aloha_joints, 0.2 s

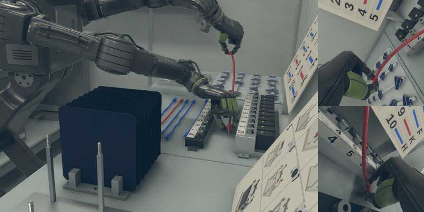R joints 78 11 -101 72 20 -87 91, 648 -105 21, 29 -38 -88, 87 -28 41, 7, tips 14 31 124, 15 63 126, 6 44 75, -10 40 67, -22 39 60. L joints 105 20 -104 74 58 -86 44, 639 186 197, -1 55 -83, -100 -1 0, 0, tips 16 -35 124, 16 -56 126, 6 -45 63, -10 -43 56, -22 -42 51. Torso joints 371. Base. Camera 625 -1110 391, -18 94 -31, 98 19 2
[1.835, 0.343, -1.810, 1.284, 1.008, -1.504, 0.765, 0.00, 0.016, -0.035, 0.124, 0.016, -0.056, 0.126, 0.006, -0.045, 0.063, -0.010, -0.043, 0.056, -0.022, -0.042, 0.051, 1.364, 0.184, -1.768, 1.249, 0.354, -1.513, 1.581, 0.07, 0.014, 0.031, 0.124, 0.015, 0.063, 0.126, 0.006, 0.044, 0.075, -0.010, 0.040, 0.067, -0.022, 0.039, 0.060, 0.371, 0.000, 0.000, 0.000]

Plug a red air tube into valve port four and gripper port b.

[1.835, 0.342, -1.810, 1.281, 1.009, -1.503, 0.764, 0.01, 0.018, -0.047, 0.120, 0.017, -0.045, 0.123, 0.006, -0.045, 0.063, -0.011, -0.043, 0.055, -0.021, -0.042, 0.051, 1.363, 0.184, -1.768, 1.247, 0.354, -1.511, 1.580, 0.08, 0.014, 0.030, 0.124, 0.015, 0.061, 0.126, 0.006, 0.044, 0.075, -0.010, 0.040, 0.067, -0.021, 0.039, 0.060, 0.371, 0.000, 0.000, 0.000]
